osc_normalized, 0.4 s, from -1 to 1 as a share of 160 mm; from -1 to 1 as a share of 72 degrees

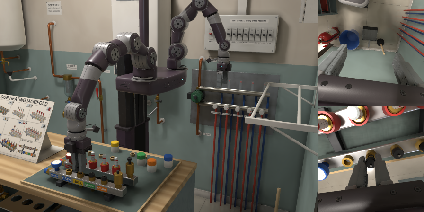R 75 -681 963, 0 0 -100, 100 4 0, 19. L 323 257 1154, 0 0 -100, 0 100 0, 94. Base. Camera 847 -1416 1505, -48 83 -28, 87 50 0

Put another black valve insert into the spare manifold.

[0.000, 0.002, -0.079, 0.000, 0.000, 0.000, 0.99, 0.000, 0.000, 0.000, 0.000, 0.000, 0.000, -1.00, 0.000, 0.000, 0.000]
